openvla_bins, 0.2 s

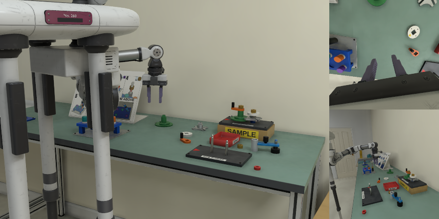R -46 -44 1712, -1 98 22, 99 3 -11, 41. Base. Camera 500, 1 -98 -21

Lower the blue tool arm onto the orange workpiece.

159 133 115 127 114 124 94 128 128 128
